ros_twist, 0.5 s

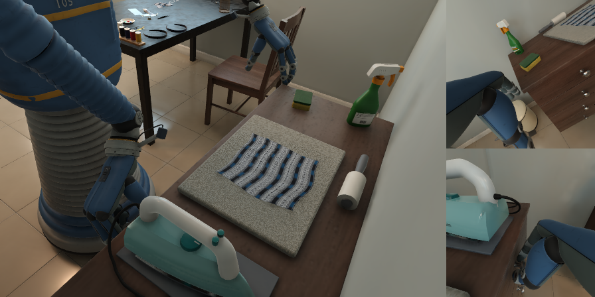R 693 -305 57, 52 -3 -85, -5 -100 1, 14, tips 25 42 198, 29 93 202, 11 70 118, -19 65 106. L 615 558 167, 0 0 -100, -100 0 0, 154, tips 26 17 196, 37 -167 198, 7 -168 200, -22 -169 194. Camera 1048 -559 730, -36 66 -65, 84 54 8

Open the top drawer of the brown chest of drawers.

right_twist: {linear: {x: -0.002, y: -0.002, z: 0.000}, angular: {x: 0.00, y: 0.00, z: 0.00}}
right_gripper: {position: 0.000}
right_thumb: {thumb_x: 0.003, thumb_y: 0.029, thumb_z: -0.011}
right_index: {index_x: 0.004, index_y: -0.028, index_z: -0.016}
right_middle: {middle_x: 0.000, middle_y: -0.001, middle_z: -0.013}
right_ring: {ring_x: 0.000, ring_y: 0.002, ring_z: -0.015}
left_twist: {linear: {x: 0.000, y: -0.002, z: 0.001}, angular: {x: 0.00, y: 0.00, z: 0.00}}
left_gripper: {position: 0.154}
left_thumb: {thumb_x: 0.000, thumb_y: 0.000, thumb_z: 0.000}
left_index: {index_x: 0.000, index_y: 0.000, index_z: 0.000}
left_middle: {middle_x: 0.000, middle_y: 0.000, middle_z: 0.000}
left_ring: {ring_x: 0.000, ring_y: 0.000, ring_z: 0.000}
